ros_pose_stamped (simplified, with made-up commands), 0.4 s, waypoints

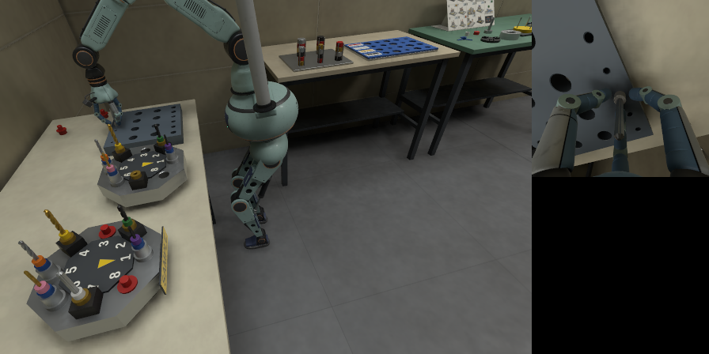R 513 120 922, -1 0 -100, 71 -71 -1, 31, tips 0 -23 147, 20 12 147, -20 12 147. Base. Camera -39 1194 1437, -3 -77 -63, -100 8 -5
pose: {position: {x: 0.5127, y: 0.1199, z: 0.9224}, orientation: {x: -0.924, y: -0.382, z: 0.002, w: 0.003}}
gripper: {position: 0.0307}
thumb: {thumb_x: 0.0000, thumb_y: -0.0234, thumb_z: 0.1466}
index: {index_x: 0.0199, index_y: 0.0116, index_z: 0.1466}
middle: {middle_x: -0.0203, middle_y: 0.0120, middle_z: 0.1468}
base: {forward: 0.0000, left: 0.0000, turn_left: 0.000}

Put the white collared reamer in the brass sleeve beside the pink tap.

pose: {position: {x: 0.5130, y: 0.1199, z: 0.9130}, orientation: {x: -0.924, y: -0.382, z: 0.000, w: 0.002}}
gripper: {position: 0.0293}
thumb: {thumb_x: 0.0000, thumb_y: -0.0208, thumb_z: 0.1466}
index: {index_x: 0.0180, index_y: 0.0106, index_z: 0.1465}
middle: {middle_x: -0.0179, middle_y: 0.0103, middle_z: 0.1466}
base: {forward: -0.0008, left: -0.0002, turn_left: 0.000}
